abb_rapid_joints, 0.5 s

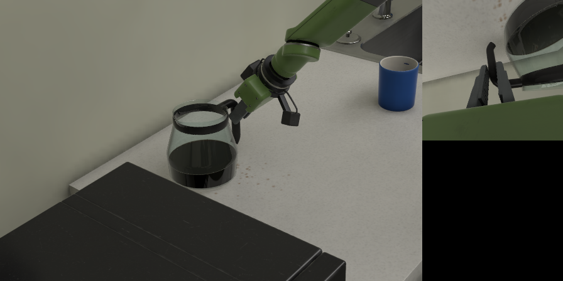R joints -11 33 102 -47 10 50, 555 80 990, 64 1 -77, -1 100 1, 17. Camera -212 968 1638, 59 -63 -51, -75 -65 -7
MoveAbsJ [-10.7,32.9,101.8,-47.0,10.0,50.1], vmax, fine, tool0;
g_MoveTo 16.5;

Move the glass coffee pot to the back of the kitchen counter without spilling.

MoveAbsJ [-11.2,34.5,101.6,-47.1,10.6,49.9], vmax, fine, tool0;
g_MoveTo 33.3;
